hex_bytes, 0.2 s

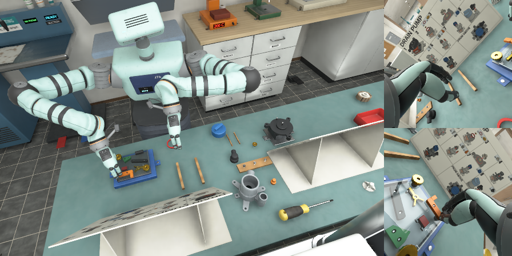R -337 668 403, 0 100 -4, 48 -3 -88, 7, tips 13 30 105, 18 50 105, 4 49 106. L -109 601 480, 0 100 0, -22 0 98, 29, tips 12 -19 104, 17 -60 106, 4 -60 105. Base. Camera 738, -6 74 67, 100 8 0

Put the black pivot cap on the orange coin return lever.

8077F4805800800800FFF80380D7F3800800800800800800800800800800800800A44800800800800800800800800800800800800
